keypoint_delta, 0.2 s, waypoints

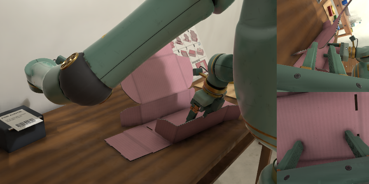R 193 446 844, -24 94 26, 73 0 68, 89. L -90 315 819, 74 35 58, 60 -74 -31, 23. Base. Camera 463, 0 38 92, 100 0 0

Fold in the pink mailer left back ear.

R500513501501500500503500498 L497501501494509507502507493 B500500500
